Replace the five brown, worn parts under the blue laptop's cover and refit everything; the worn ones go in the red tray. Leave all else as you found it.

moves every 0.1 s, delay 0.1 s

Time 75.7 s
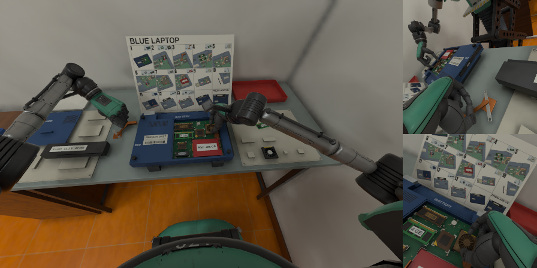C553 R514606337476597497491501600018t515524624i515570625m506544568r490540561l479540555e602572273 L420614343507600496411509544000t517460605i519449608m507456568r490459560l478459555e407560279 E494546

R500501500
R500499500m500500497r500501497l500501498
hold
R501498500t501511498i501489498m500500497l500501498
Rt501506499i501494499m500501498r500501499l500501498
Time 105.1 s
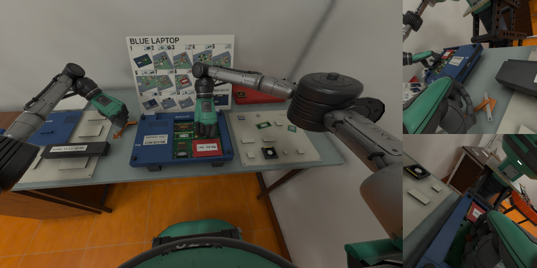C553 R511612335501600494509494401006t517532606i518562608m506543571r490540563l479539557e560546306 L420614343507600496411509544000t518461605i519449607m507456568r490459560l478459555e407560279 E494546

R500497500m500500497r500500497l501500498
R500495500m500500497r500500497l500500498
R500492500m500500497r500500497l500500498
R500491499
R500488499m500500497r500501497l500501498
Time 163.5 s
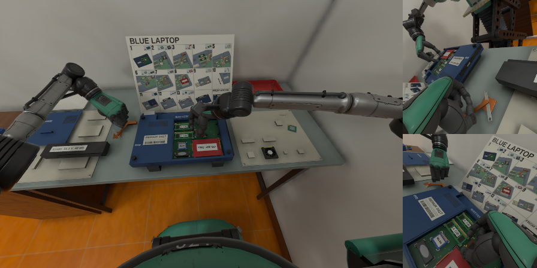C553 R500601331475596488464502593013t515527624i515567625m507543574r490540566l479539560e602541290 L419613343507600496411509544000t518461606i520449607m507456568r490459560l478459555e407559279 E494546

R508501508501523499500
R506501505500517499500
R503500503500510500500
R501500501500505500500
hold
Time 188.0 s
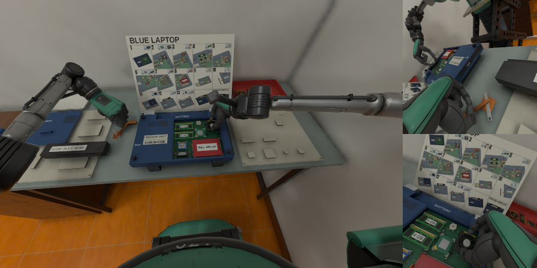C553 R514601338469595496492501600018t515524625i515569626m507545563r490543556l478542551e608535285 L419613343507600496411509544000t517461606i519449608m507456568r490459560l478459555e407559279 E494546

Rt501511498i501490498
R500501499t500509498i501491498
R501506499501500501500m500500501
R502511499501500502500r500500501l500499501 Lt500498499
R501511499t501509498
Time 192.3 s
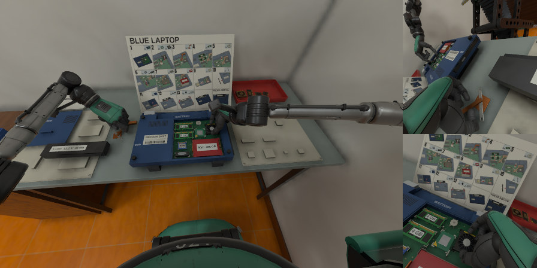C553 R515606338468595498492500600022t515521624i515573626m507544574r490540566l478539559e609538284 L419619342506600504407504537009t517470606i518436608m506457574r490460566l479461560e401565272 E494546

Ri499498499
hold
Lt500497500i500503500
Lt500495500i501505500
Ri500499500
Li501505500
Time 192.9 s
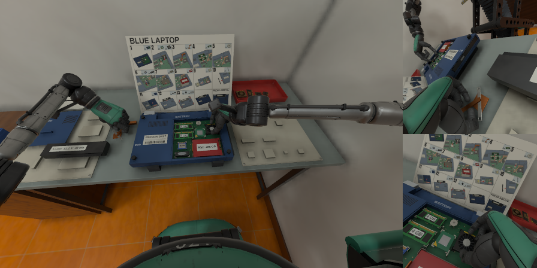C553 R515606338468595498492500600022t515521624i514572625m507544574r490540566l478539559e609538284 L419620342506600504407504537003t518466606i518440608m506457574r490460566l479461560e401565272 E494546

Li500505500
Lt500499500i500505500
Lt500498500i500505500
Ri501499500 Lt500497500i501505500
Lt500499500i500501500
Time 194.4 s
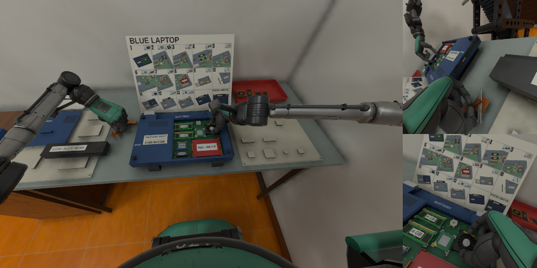C553 R515606338468595498492500600021t515522625i515571626m507544574r490540566l478539559e609538284 L419616342506600505407504537000t517465606i519446608m507456567r490460559l479460554e401565271 E494546

Ri499501499 L500490500
Ri500501499 Lm500500497l500499498
hold
Ri500501500 Lm500499498r500499499l500499499
R500500501i500501500 L500498500
R500494501t500501499 L500492500
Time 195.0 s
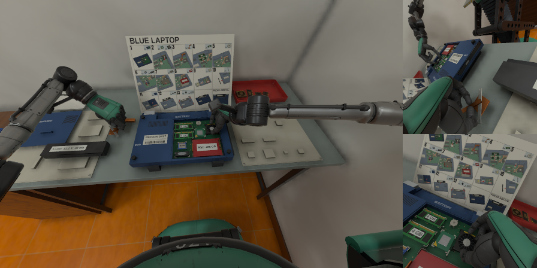C553 R515606338468595497492500600021t515522625i515572625m507544574r490540566l478539559e609538284 L419614342506600504407504537000t517465606i519446608m507455563r490459557l478458551e400564271 E494546

R501486501e502491499 L499485500r499499499
R506476501t500499500 L500479500
R514470502500499499500i500499501 L501475499
R528475506501495495500 L504470499
R541485510503491491500i500499500 L510469499
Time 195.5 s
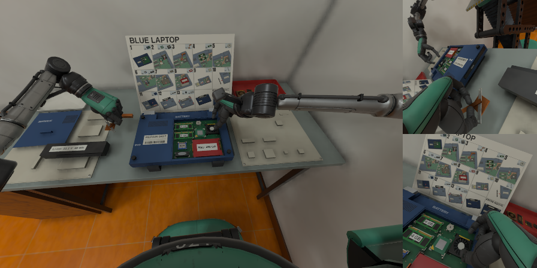C553 R519595339469595497491500600022t515522624i515573625m507544574r490540566l478539559e614532279 L419604342506600505407504537000t517465606i519446608m507455563r490458556l478458551e398561271 E494546

R549491512503489490500 L523477499500501500500e500496502
R551493512502490490500 L535487498499502500500e504500503
R551493512502490490500 L541495498
R551493512503490490500 L542499498499501500500
R551493512503490490500 L543501498498501499500
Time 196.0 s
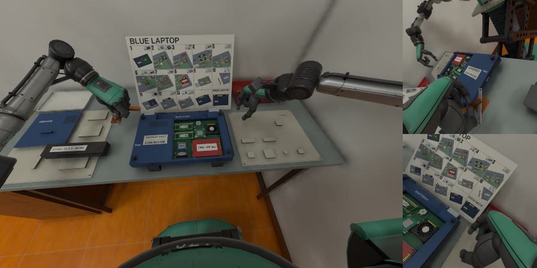C553 R546591344487599497472499596021t514522624i515572625m507544574r490540566l478539559e622530265 L435596341506600504408504538000t517465606i519446608m507455563r490458556l478458551e401562273 E494546

R549493511502491490500 L542501498498501499500
R540494509502493492500 L542501498
R528496506502494494500 L542500498499501500500
R515498503 L543500498499502499500
L543500498
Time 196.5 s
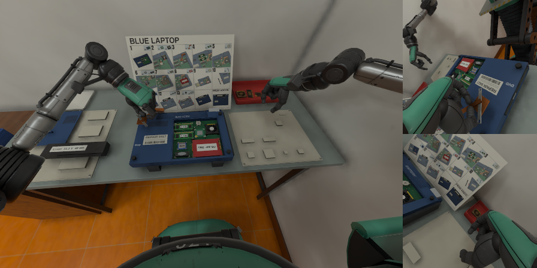C553 R567589349500600499458501591021t514522624i515572625m507544574r490540566l478539559e625531258 L458596340506600501409505540000t517465606i519446608m507455563r490458556l478458551e410566278 E494546

L542501498499501499500
L542500498499501499500
L542500498499501500500
L542500498499501500500
L543500498499501499500t501496498r500499499
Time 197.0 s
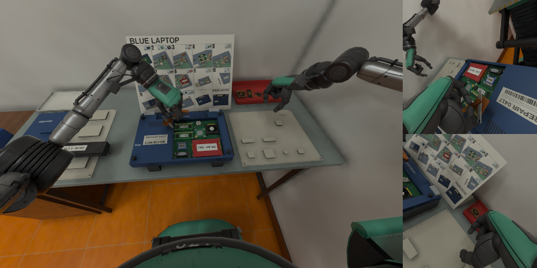C553 R568589349501600499458501591021t514522624i515572625m507544574r490540566l478539559e625531258 L483597339507600498410507542000t517465606i519446608m507455563r490458556l478458551e422568283 E494546

L543500498499502499500e523497510
L542501498
L538504498499501500500
L525513499
L511519500
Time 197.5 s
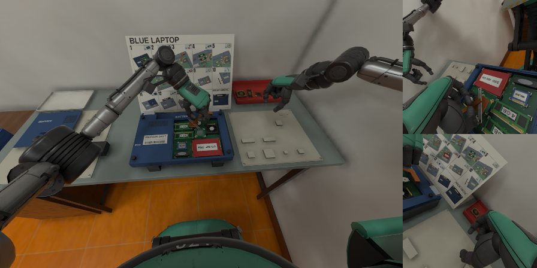C553 R568588349501600499458501591021t514522624i515572625m507544574r490540566l478539559e625531258 L502598338507600496411508544000t518465606i519446608m507455563r490457556l478458551e434567287 E494546

L502514500
L500504499
hold
L500500500
hold
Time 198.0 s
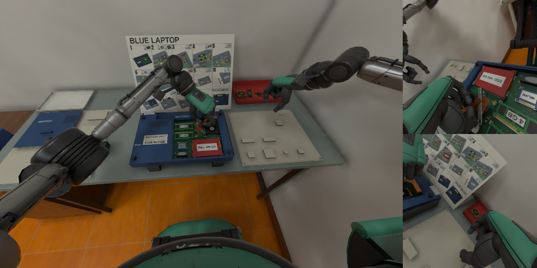C553 R568588349501600499458501591021t514522624i515572625m507544574r490540566l478539559e625531258 L504603338507600496411508544000t518465606i519446608m507455563r490457556l478458551e435568286 E494546

L500501500501500499500
L500507499503498497500
L501513499504496495500
L501514499503497495500
L501511499502498497500
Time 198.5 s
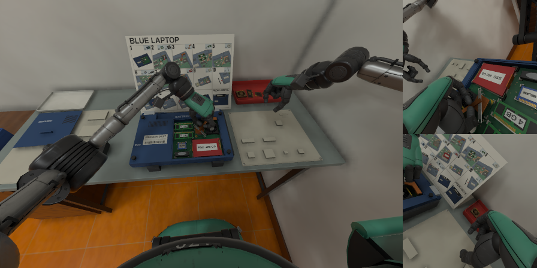C553 R568588349501600499458501591021t514522624i515572625m507544574r490540566l478539559e625531258 L505608338513599501410512542000t518465606i519446608m507455563r490457556l478458551e432572283 E494546

L500506500i501506496
L500503500t501497499i501504497
L500502500t500499500i500501499
Lt500500501i500499500
Lt500501500i500498500
Lt500503501i500498501
Lt500504501i500497501
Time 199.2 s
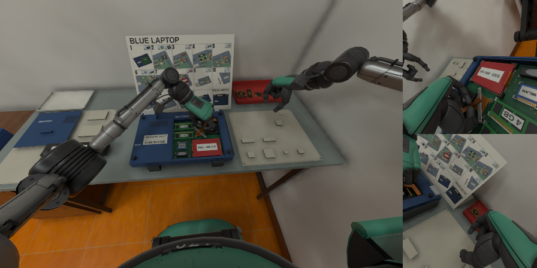C553 R568588349501600499458501591021t514522624i515572625m507544574r490540566l478539559e625531258 L505609338514599502409512541001t518465605i520444608m507455563r490457556l478458551e432573282 E494546

Lt500505502i499497501
Lt500505501
Lt500505501
hold
Lt500502501i500498500m500500501r500500501l500500501
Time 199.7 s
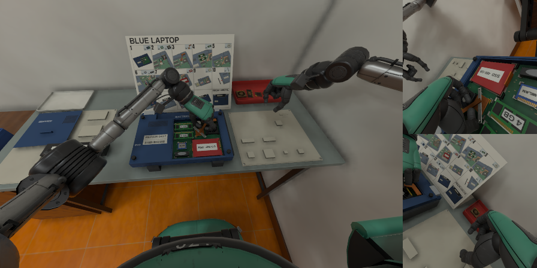C553 R568588349501600499458501591021t514522624i515572625m507544574r490540566l478539559e625531258 L505610338514599502409512541007t518470606i519441609m507455563r490457556l478458551e432573282 E494546

L500496500499502502500t500499500i500498499
L501492501497503504500t500497500
L501491501497503504500i500498500m500501503r500501502l500500501
L501494500497503503500t500497500m500501506r500500504l501503503
L500497499i499500500m500500506r500501504l501501503
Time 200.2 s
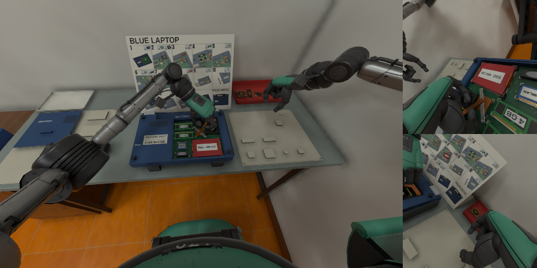C553 R568588349501600499458501591021t514522624i515572625m507544574r490540566l478539559e625531258 L505607338509600497411509544006t518469607i519438608m506456566r490458558l478459553e435570285 E494546

L500498500500500501500m500500506l501502506
Lm500500505r500502504
Lt499500500
L500500499500500501500t499498500i500503500m500500503r500501504l500500502
L498500498501500503500t500496500i501505500r500500503
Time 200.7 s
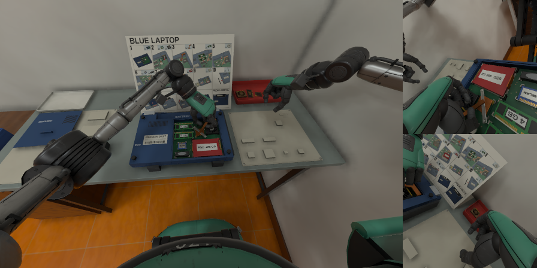C553 R568588349501600499458501591021t514522624i515572625m507544574r490540566l478539559e625531258 L505606338507600497411508544004t518467607i518439608m507456573r490460564l478461559e435569286 E494546

L496500496502500506500t500496500i501505500
L495500496503500506500t500497500i501505500
L496500497502500505500t500498500i501505500
L498500498501500503500i500505500
Lt500498500
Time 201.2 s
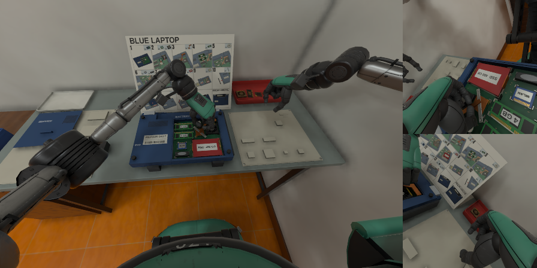C553 R568588349501600499458501591021t514522624i515572625m507544574r490540566l478539559e625531258 L503607336498600500410498544000t518462607i519447608m507456575r490460566l478461560e434569285 E494546

Lt500497500
Lt500496499i500501499
Lt500495499
Lt500498498i501503498m500500499r500500499l501500499
Lm500500497r500500497l501500498
L500503500l501500497
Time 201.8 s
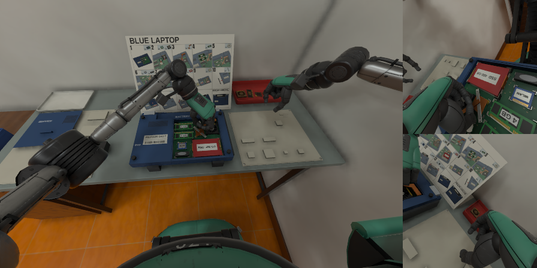C553 R568588349501600499458501591021t514522624i515572625m507544574r490540566l478539559e625531258 L503607336498600500410498544000t517460606i519449608m507456573r490460565l479460559e434569285 E494546

L500507500m500500497r500500497
L500509499m500500497r500499498l500500498
L500508499m500500497r500499498l500499498
L499510500
L498513500t501496498i500503499m500500498r500499498
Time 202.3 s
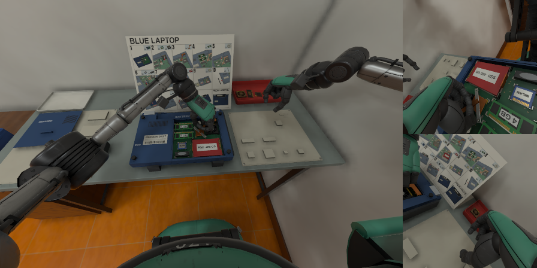C553 R568588349501600499458501591021t514522624i515572625m507544574r490540566l478539559e625531258 L503609337499600501410499544000t517461605i520450606m507456569r490459561l479460555e434570285 E494546

L498513500t501495499m500500497r500499497l500500498
L498510500
L498503500m500500497r500499497l500499498
L498495500m500500497l500499498
L499489500r500499498l500499498
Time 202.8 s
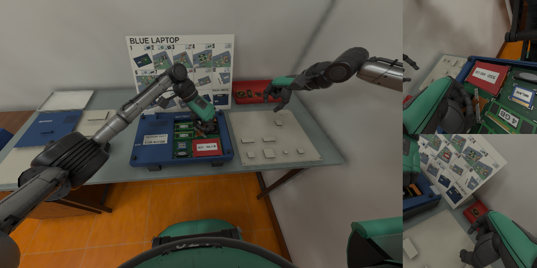C553 R568589349501600499458501591021t514522624i515572625m507544574r490540566l478539559e625531258 L503608336498600500410499545000t518460606i519449607m507456565r490458558l478459553e434570285 E494546

L499486500i501504498m500499498
L500490499r499499498l500500499
hold
L500499500
hold
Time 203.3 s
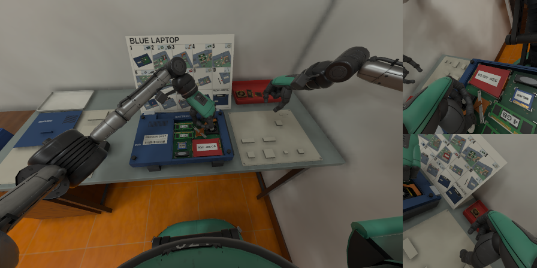C553 R568588349501600499458501591021t514522624i515572625m507544574r490540566l478539559e625531258 L503605336498600501410498544000t518460606i520450607m507455563r489457556l478458551e433569286 E494546

L499497500t500498499i500502499
L497485500m500500502r500501502l501500501
L493474500500499500500t500499499i500501499
L478478500500492500500t500502500i500498500m500501504r501502503l501501503e477495496
L461490500500484500500t500506501i499491501m500500506r500501506l500501503
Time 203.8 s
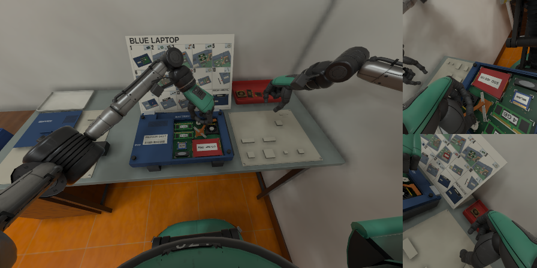C553 R568589349501600499458501591021t514522624i515572625m507544574r490540566l478539559e624531258 L496597337498600501407498537000t517461606i520448607m507456566r490459558l478459553e429567286 E494546

L450498500500480500500t500509501i498488501m499500506r500501505l500501503
L447501499500479500500t500508501i498489501m499500506l501502505
L447501500499479500500t500505500i499494500m500501505r500500502
L447502500499480500500m500500502r500500502
L447502500500480500500m500500502r500500502l500500502
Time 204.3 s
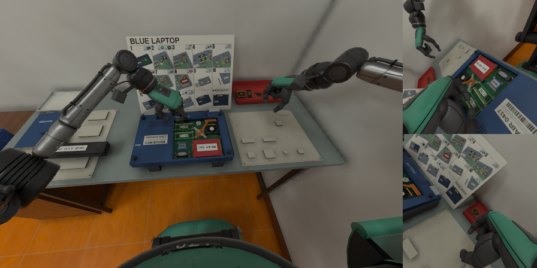C553 R568589349501600499458501591021t514522624i515572625m507544574r490540566l478539559e625531258 L468597337499600500400499499009t517470607i518436608m506456573r490459564l479461558e407570272 E494546

L447502499500479500500r500500502
L447501499499479500500
L447501500499480500500
L448501500500480500500
L448502500500480501500
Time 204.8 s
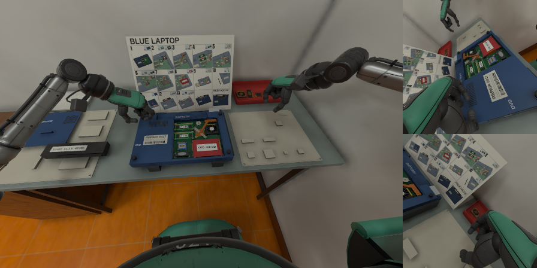C553 R568589349501600499458501591021t514522624i515572625m507544574r490540566l478539559e625531258 L442598337499600499406499465009t517470607i518436608m506456574r490459566l479461560e391569256 E494546

L448501500500480501500e478487473
L448501500500480500500e480485474
L447501500500479500500
L447501500500479500500
L448502500500480500500
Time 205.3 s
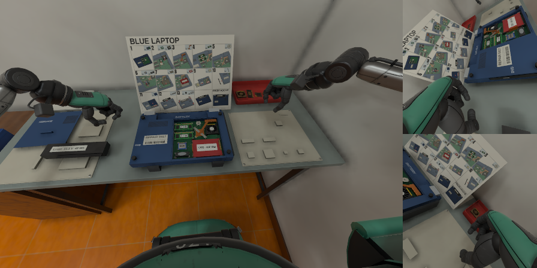C553 R568589349501600499458501591021t514522624i515572625m507544574r490540566l478539559e625531258 L411599337499600499429499429009t517470607i518436608m506456575r490459566l479461560e381562242 E494546

L448502500500480500500
L447501500500479500500
L447501499500479501500
L448501499500480501500
L448501500500480500500
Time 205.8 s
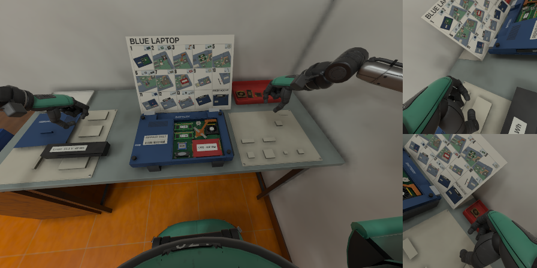C553 R568589349501600499458501591021t514522624i515572625m507544574r490540566l478539559e625531258 L385599337500600499457499410009t517470607i518436608m506456575r490459566l479461560e377555233 E494546

L448501500500480500500
L447502500500480501500
L448502500500479501500
L449502500500479500500
L455508500500482500500
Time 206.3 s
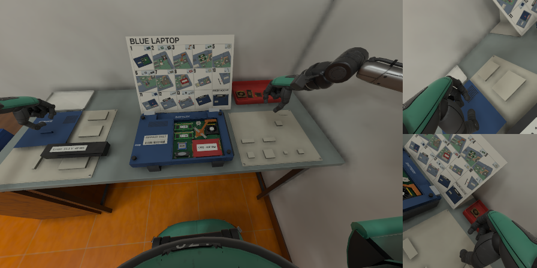C553 R568589349501600499458501591021t514522624i515572625m507544574r490540566l478539559e625531258 L357600337501600499495499400009t517470607i518436608m506456575r490459566l479461560e376553233 E494546

L465516500500486501500
L480523500500492501500
L492525501
L499517501
hold
